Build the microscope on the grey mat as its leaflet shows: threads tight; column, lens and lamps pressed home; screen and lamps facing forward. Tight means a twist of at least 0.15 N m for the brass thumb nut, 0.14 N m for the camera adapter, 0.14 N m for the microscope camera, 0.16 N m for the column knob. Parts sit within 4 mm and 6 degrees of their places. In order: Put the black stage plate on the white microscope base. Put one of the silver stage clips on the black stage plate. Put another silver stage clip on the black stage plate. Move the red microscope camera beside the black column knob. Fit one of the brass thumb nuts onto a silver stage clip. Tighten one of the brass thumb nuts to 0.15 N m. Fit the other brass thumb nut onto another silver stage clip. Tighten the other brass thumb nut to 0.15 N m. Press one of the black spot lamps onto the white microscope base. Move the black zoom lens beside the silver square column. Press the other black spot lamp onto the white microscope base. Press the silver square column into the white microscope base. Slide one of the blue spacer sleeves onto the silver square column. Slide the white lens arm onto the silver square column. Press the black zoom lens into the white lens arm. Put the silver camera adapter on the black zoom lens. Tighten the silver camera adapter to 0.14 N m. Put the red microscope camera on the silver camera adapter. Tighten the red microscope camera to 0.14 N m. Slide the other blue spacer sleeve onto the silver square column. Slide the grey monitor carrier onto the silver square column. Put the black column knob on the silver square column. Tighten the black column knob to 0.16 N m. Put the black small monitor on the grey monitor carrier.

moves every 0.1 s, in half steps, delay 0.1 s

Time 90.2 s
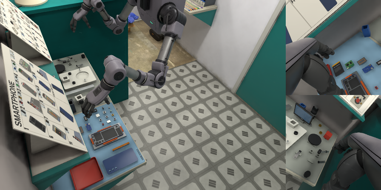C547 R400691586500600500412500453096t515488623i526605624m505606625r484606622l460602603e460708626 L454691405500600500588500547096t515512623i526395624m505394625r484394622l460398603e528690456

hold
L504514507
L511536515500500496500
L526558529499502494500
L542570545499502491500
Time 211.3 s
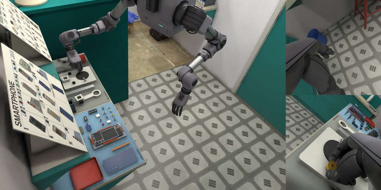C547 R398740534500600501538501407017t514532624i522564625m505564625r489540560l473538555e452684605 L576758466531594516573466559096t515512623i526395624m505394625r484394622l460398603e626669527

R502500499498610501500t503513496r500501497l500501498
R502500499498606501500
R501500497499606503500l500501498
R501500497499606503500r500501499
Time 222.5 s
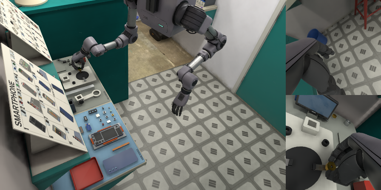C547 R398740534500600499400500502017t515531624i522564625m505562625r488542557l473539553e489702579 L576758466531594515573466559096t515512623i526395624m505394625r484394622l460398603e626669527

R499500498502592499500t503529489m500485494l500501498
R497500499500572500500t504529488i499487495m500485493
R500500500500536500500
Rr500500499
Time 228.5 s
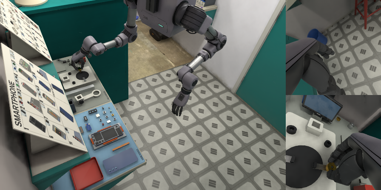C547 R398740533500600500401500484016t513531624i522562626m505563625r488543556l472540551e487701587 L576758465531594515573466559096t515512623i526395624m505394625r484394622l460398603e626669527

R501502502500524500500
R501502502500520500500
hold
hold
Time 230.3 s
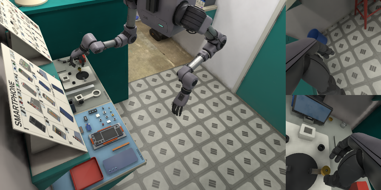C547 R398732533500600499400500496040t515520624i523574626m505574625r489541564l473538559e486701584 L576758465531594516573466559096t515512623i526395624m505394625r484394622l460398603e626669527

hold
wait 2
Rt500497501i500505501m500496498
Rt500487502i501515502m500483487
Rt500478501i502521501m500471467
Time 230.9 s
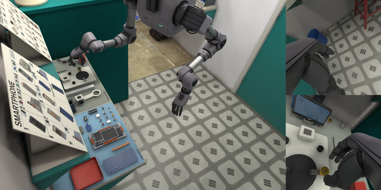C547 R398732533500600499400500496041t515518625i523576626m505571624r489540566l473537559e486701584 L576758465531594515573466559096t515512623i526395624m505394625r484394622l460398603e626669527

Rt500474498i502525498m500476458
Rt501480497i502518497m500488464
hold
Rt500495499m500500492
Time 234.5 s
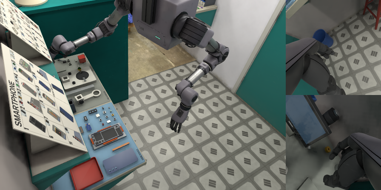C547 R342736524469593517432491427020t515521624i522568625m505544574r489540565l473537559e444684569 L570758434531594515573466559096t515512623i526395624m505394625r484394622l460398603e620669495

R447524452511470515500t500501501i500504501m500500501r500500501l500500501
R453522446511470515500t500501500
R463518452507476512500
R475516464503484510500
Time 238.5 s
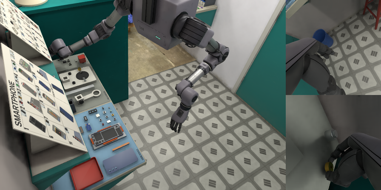C547 R331746551466587536417491445010t514529624i522561625m505545563r488543556l472540551e442684567 L570758434531594515573466559096t515512623i526395624m505394625r484394622l460398603e620669495

R500504500
R500508500
R500510500
R500510500
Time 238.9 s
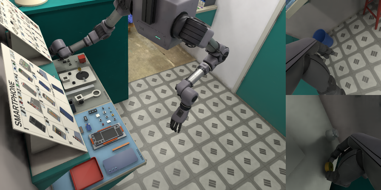C547 R331747551466587536417491445010t514529624i522561625m505545563r488543556l472540551e442684566 L570758434531594515573466559096t515512623i526395624m505394625r484394622l460398603e620669495

R500510500
R500500500
hold
R501500502t506523493l500501500
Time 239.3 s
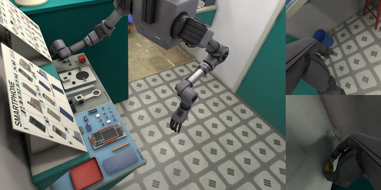C547 R331747551466587536417491445010t514528624i522560625m505545563r488543556l472540551e442684566 L570758434531594515573466559096t515512623i526395624m505394625r484394622l460398603e620669495

hold
hold
hold
R501500502t503515496i499486495
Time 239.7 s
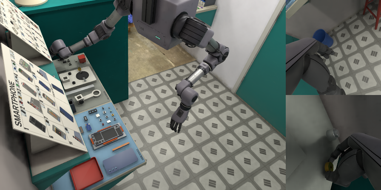C547 R331747551466587536417491445010t515528624i522561625m505545563r488543556l472540551e442684566 L570758434531594515573466559096t515512623i526395624m505394625r484394622l460398603e620669495

R501498502t501505499i500496499
Rt500499500i500501500
hold
R501498497t500499500
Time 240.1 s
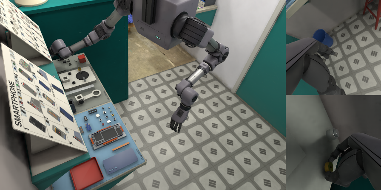C547 R331747551466587536417491445013t515526624i522563626m505545563r488543556l472540551e442684566 L570758434531594515573466559096t515512623i526395624m505394625r484394622l460398603e620669495

R502494496t500499500i500500499
R504490495t500497500i500503500
R506484494t500494500i501508500m500499504r500499503l500499503
R508480493m500498507r500499505l501498505
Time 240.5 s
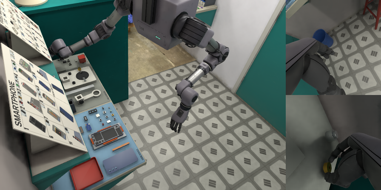C547 R332745550466587536417491445017t515523624i522566625m505545564r488543556l472540552e443684568 L570758434531594515573466559096t515512623i526395624m505394625r484394622l460398603e620669495

R508480491t500498500m500498508r500499505l501498506
R505486493t500501500m500500506r500499505l500498505
Rm500501504r500499505
Rm500501503r500499504l500500502
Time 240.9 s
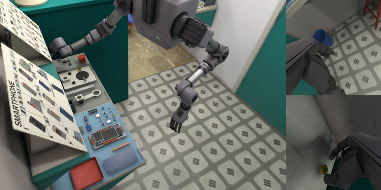C547 R333742549466587536417491445021t515522624i523571625m505543572r489541563l473537558e444684570 L570758434531594515573466559096t515512623i526395624m505394625r484394622l460398603e620669495

Rr500499503l500500501
hold
Rt500497501i500505502m500500505
Rt500486502i501516503m500502521
Rt500475500i503527500m500522542
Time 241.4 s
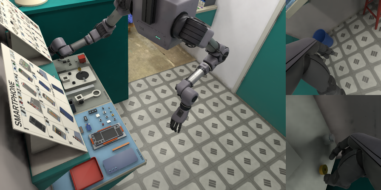C547 R333742549466587536417491445027t515518626i523577628m505543581r489540566l473538559e444684570 L570758434531594515573466559096t515512623i526395624m505394625r484394622l460398603e620669495

Rt500471498i503527497m500555545
Rt500478497m500554530
Ri501510498m500541509
Rm500518500
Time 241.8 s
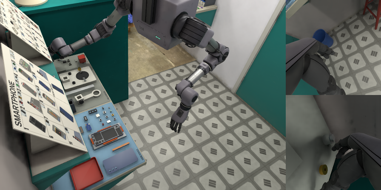C547 R333742549466587536417491445096t515489623i526604625m505598626r489540566l473538559e443684570 L570758434531594515573466559096t515512623i526395624m505394625r484394622l460398603e620669495

hold
R501498502t500501500i499495501m500498499
R500484504495502496500t500505501i499491501m500492499
R497474506488504491500t500508501i499489501m500489500
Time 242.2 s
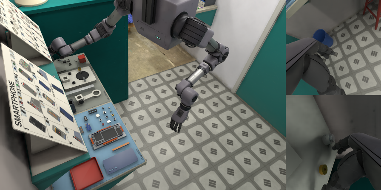C547 R333741549467588535417491445096t515490623i525600625m505601625r489540566l473538559e443683572 L570758434531594515573466559096t515512623i526395624m505394625r484394622l460398603e620669495

R495480507482504485500t500510501i499489500m500489500
R498492508476504479500t500511501i499490500m500489501
R498492508472504475500t500511500i499489500m500489500
R500486512472504475500t500511500i499489500m500489500
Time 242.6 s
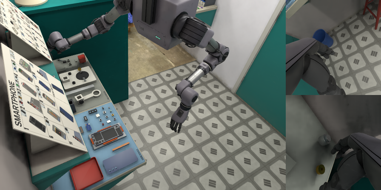C547 R333738550482596520414494449070t515502625i524587625m505588626r489540566l473538559e438676576 L570758434531594515573466559096t515512623i526395624m505394625r484394622l460398603e620669495

R503480512473506476500t500511500i499489500m500489500
R505482513474506475500t500511500i499490500m500489500
R497494506480504481500t500511500i500495500m500495500
R487506494487500489500t500499500i500499500m500499500
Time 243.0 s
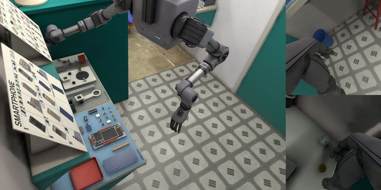C547 R333735552498600503412499453044t515516625i523575625m505575625r489540566l473538559e433669580 L570758434531594516573466559096t515512623i526395624m505394625r484394622l460398603e620669495

R492510491t500505499i500496499m500496499r500500499l500500499
Rt500500499i500499500m500498500r500500501l500500501
R500500500500500500500t500505500i500499500
Rt500505500i500498500m500498500r500499500l500501500
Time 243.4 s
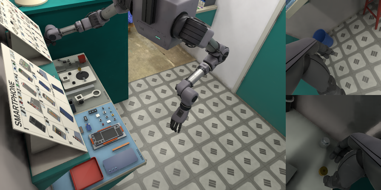C547 R333736551500600500412500453040t515518624i523573625m505573625r489540566l473537560e431670577 L570758434531594515573466559096t515512623i526395624m505394625r484394622l460398603e620669495

R499502498t500501500i500500501m500501500r500500499l500500499
R500520500t500501500i500501500m500501500r500500499l500500499
R500536500t500499500i500501500m500501500l500499500
R502542499r500500501
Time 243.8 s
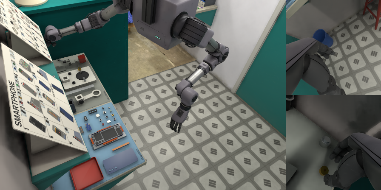C547 R332740551500600500412500452038t515520624i523573625m505574625r489540565l473538559e431671574 L570758434531594515573466559096t515512623i526395624m505394625r484394622l460398603e620669495

R499536498t500501500i500497500m500498500
R500530500500502500500t500504500i500495500m500495500
R500520500i500495500
R500512500t500504500i500495500m500495500
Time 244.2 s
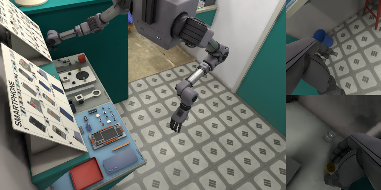C547 R332747550500600500412500453031t515523624i522569625m505570625r489540566l473537559e430673569 L570758434531594515573466559096t515512623i526395624m505394625r484394622l460398603e620669495

Rt500503500i500495500m500495500
Rt500503500i500495500m500495500
Rt500503500i499495500m500495500
Rt500504500i499495500m500495500
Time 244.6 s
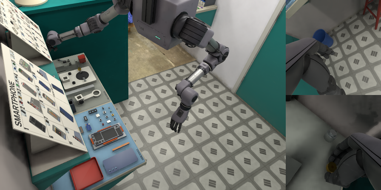C547 R332747550500600500412500453023t515526624i522564626m505564625r489540566l473537559e430674568 L570758434531594515573466559096t515512623i526395624m505394625r484394622l460398603e620669495

Rt500504500i499494500m500495500
Rt500502499i500498499m500499499
Rt501511498i500495498m500496498r500500498l500501499
Rt502519494i499492496m500492496r500500497l500500497
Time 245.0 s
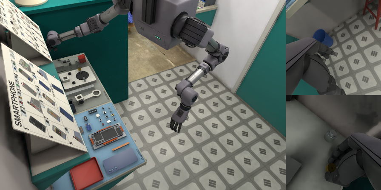C547 R332747550500600500412500453020t515527624i522561625m505562625r489540566l473537559e430674568 L570758434531594515573466559096t515512623i526395624m505394625r484394622l460398603e620669495

Rt502521493i499490496m500491496
R500486500500498500500t502521493i499489496m500489495r500500497l500500498
R502464499i499489497r500500497l500500498
R512460493501490502500l500500498
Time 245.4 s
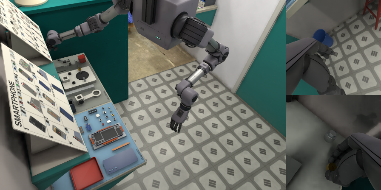C547 R333744550500600500412500452017t515530624i522560625m505562625r489540562l473538556e431673571 L570758434531594515573466559096t515512623i526395624m505394625r484394622l460398603e620669495

R534476483504476502500r500500497l500500498
R551492473506466503500
R557502470507464500500m500489496r500501497l500501498
R559504466506464499500
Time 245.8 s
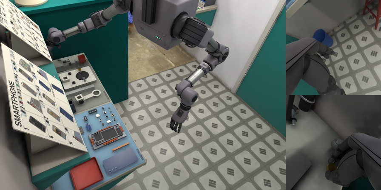C547 R342741545498600505425501434017t515529624i522560625m505562625r489540559l473538554e436671581 L570758434531594515573466559096t515512623i526395624m505394625r484394622l460398603e620669495

R557504467504464500500
R557502467503464498500r500501498l500501498
R561500465503462498500
R556496465503462498500
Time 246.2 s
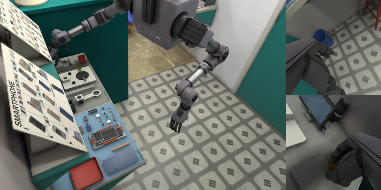C547 R355741538496600508445504417017t515529624i522560625m505562625r488542556l473539551e440669587 L570758434531594515573466559096t515512623i526395624m505394625r484394622l460398603e620669495

R554490465504462495500
R549484465503464494500
R546478464503464494500r500501500l500501500
R543476466503464494500
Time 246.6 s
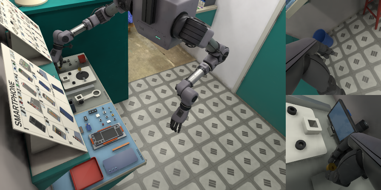C547 R366738531497599510470508405017t515529624i522560625m505562625r488542556l472539551e440667590 L570758434531594515573466559096t515512623i526395624m505394625r484394622l460398603e620669495

R540476470503464494500
R539476471503464494500
R539476471501464495500
R540478473501464495500
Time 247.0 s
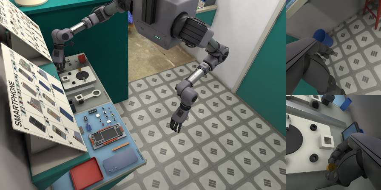C547 R375733524497599512497511401017t515529624i522560625m505562625r488543556l472540551e439666589 L570758434531594515573466559096t515512623i526395624m505394625r484394622l460398603e620669495

R539482475501464495500
R542488476500464493500
R543490478500464493500
R545492479500464496500
